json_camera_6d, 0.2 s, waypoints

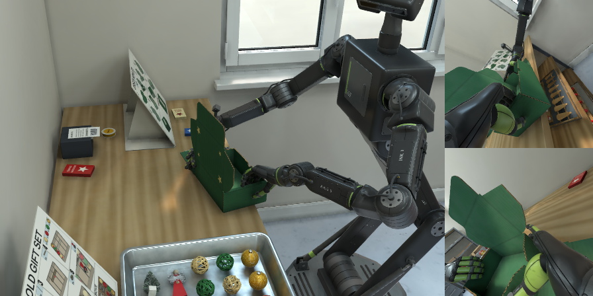R -27 34 1777, 47 57 -67, -88 22 -42, 96, tips 14 -36 107, 27 143 97, 4 127 121, -18 145 97, -39 124 85. L 101 142 1614, -50 71 49, 39 70 -60, 14, tips 13 -34 124, 21 -63 125, 4 -64 126, -13 -75 122, -32 -63 109. Base. Camera 1791, 2 -86 -51
{"right": {"position": [-0.027, 0.034, 1.777], "rotation": [0.093, -0.789, -0.607, -0.880, 0.220, -0.422], "gripper": 0.096, "thumb": [0.014, -0.036, 0.107], "index": [0.027, 0.143, 0.097], "middle": [0.004, 0.127, 0.121], "ring": [-0.018, 0.145, 0.097], "little": [-0.039, 0.124, 0.085]}, "left": {"position": [0.101, 0.142, 1.614], "rotation": [0.770, 0.108, 0.628, 0.392, 0.696, -0.601], "gripper": 0.014, "thumb": [0.013, -0.034, 0.124], "index": [0.021, -0.063, 0.125], "middle": [0.004, -0.064, 0.126], "ring": [-0.013, -0.075, 0.122], "little": [-0.032, -0.063, 0.109]}, "base": [0.000, 0.000, 0.000]}

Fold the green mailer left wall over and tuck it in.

{"right": {"position": [-0.026, 0.036, 1.775], "rotation": [0.091, -0.790, -0.607, -0.877, 0.225, -0.424], "gripper": 0.096, "thumb": [0.015, -0.035, 0.108], "index": [0.027, 0.143, 0.097], "middle": [0.004, 0.123, 0.123], "ring": [-0.018, 0.145, 0.097], "little": [-0.039, 0.124, 0.084]}, "left": {"position": [0.102, 0.153, 1.619], "rotation": [0.788, 0.074, 0.612, 0.410, 0.677, -0.611], "gripper": 0.013, "thumb": [0.013, -0.034, 0.124], "index": [0.021, -0.063, 0.125], "middle": [0.004, -0.062, 0.125], "ring": [-0.013, -0.075, 0.122], "little": [-0.028, -0.063, 0.110]}, "base": [0.000, 0.000, 0.000]}
